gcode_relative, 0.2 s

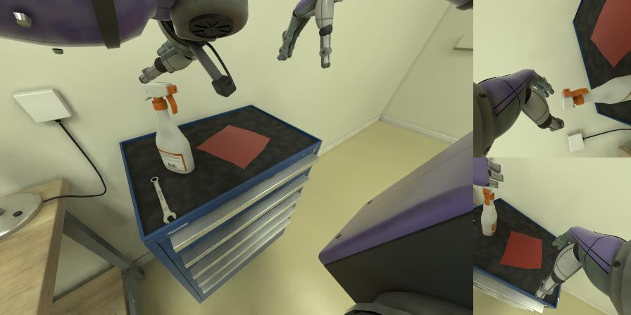R 412 -410 312, 0 0 -100, 100 0 0, 96, tips 15 -12 123, 21 106 124, 4 106 125, -13 107 122. L 524 -123 301, 69 53 -49, -64 77 -7, 62, tips 15 -8 124, 21 -85 125, 4 -85 125, -12 -86 122. Camera 153 -49 371, 63 -44 -65, -57 -82 0

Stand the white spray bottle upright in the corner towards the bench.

T2 G91 G1 X3.7 Y-12.9 Z-2.3 A5.2 B-2.7 C-4.0 S61.6
